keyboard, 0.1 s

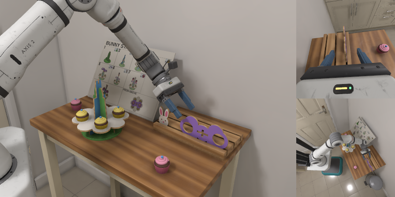R 129 431 823, 58 65 -49, -65 0 -76, 72. Base. Camera 553, 0 42 91, 100 0 0

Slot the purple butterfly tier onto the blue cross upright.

-
